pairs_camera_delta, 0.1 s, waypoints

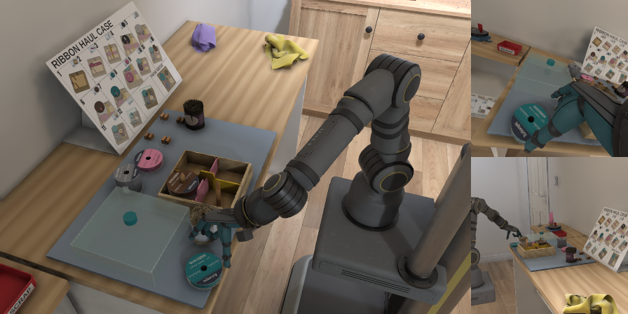R -54 187 801, -27 88 39, -76 -44 48, 61, tips 13 -11 103, 13 89 104, 5 37 62. Base. Camera 749, 0 -74 -67

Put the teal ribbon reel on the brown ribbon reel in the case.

position x=+1 y=+3 z=+2 rotation rx=-0.1 ry=-0.1 rz=-0.2 grip=-1 thumb thumb_x=+0 thumb_y=+0 thumb_z=+0 index index_x=+0 index_y=+0 index_z=+0 middle middle_x=+0 middle_y=+0 middle_z=+0 | base forward=+0 left=-1 turn_left=+0.0
